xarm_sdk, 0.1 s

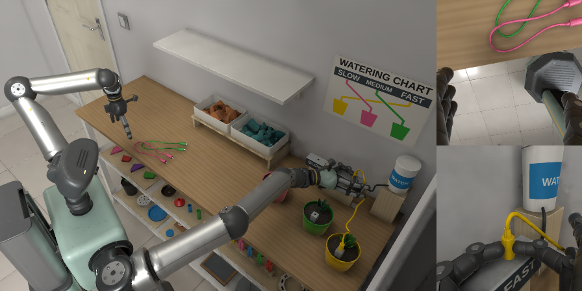R 951 -301 154, 89 -46 -7, -46 -89 2, 7, tips 0 -14 130, 23 78 145, 0 11 131, -23 78 145. L 325 455 168, 0 0 -100, 0 -100 0, 126, tips 0 76 145, 23 -74 147, 0 -74 147, -23 -74 147. Base. Camera 86 -764 1107, 38 63 -68, 85 -53 -3
right.set_servo_cartesian([951.4, -301.2, 154.0, 163.6, -86.0, -10.9])
right.set_gripper_position(49)
right.move_thumb(0.0, -14.2, 129.7)
right.move_index(23.0, 77.6, 145.4)
right.move_middle(0.0, 10.7, 131.4)
right.move_ring(-23.0, 78.1, 144.6)
left.set_servo_cartesian([325.4, 455.3, 167.6, 179.8, 0.0, 0.0])
left.set_gripper_position(850)
left.move_thumb(0.0, 75.7, 144.9)
left.move_index(23.0, -74.1, 146.5)
left.move_middle(0.0, -74.1, 146.5)
left.move_ring(-23.0, -74.1, 146.5)
base.move(0.0, 0.0, 0.0)

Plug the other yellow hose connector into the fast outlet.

right.set_servo_cartesian([953.0, -301.5, 141.2, 160.6, -85.2, -7.7])
right.set_gripper_position(0)
right.move_thumb(0.0, -0.2, 120.7)
right.move_index(23.0, 77.5, 145.5)
right.move_middle(0.0, -10.3, 117.4)
right.move_ring(-23.0, 78.4, 144.6)
left.set_servo_cartesian([326.6, 454.8, 167.5, 179.9, 0.2, 0.0])
base.move(0.0, -0.1, 0.0)
